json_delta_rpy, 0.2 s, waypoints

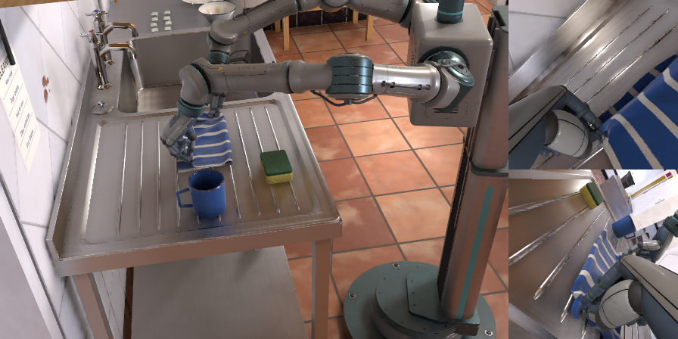R 669 69 914, 31 13 -94, -26 96 5, 0, tips 14 40 123, 23 48 119, 9 51 125, -8 28 64, -17 31 56. L 679 312 934, -24 -7 -97, -93 -26 25, 0, tips 18 -45 122, 23 -58 122, 6 -51 124, -8 -29 65, -16 -31 56. Camera 295 1423 1720, 16 -79 -59, -99 -15 -5

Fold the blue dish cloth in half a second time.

{"right": {"position": {"x": -0.2, "y": 0.0, "z": -0.4}, "thumb": {"thumb_x": 3.8, "thumb_y": 24.0, "thumb_z": -11.0}, "index": {"index_x": -1.4, "index_y": -4.3, "index_z": -2.1}, "middle": {"middle_x": -3.3, "middle_y": -12.2, "middle_z": -6.0}, "ring": {"ring_x": 0.0, "ring_y": -0.2, "ring_z": -0.9}, "little": {"little_x": 0.6, "little_y": 0.1, "little_z": 1.4}}, "left": {"position": {"x": -2.7, "y": 0.1, "z": 0.6}, "rotation": {"roll": -0.2, "pitch": 1.4, "yaw": 0.0}, "grip": 0.01, "thumb": {"thumb_x": 2.5, "thumb_y": -30.4, "thumb_z": -18.9}, "index": {"index_x": -1.9, "index_y": 11.6, "index_z": -4.2}, "middle": {"middle_x": -2.4, "middle_y": 20.3, "middle_z": -12.3}, "ring": {"ring_x": -0.4, "ring_y": 0.5, "ring_z": -1.6}, "little": {"little_x": 0.6, "little_y": 0.0, "little_z": 0.8}}}
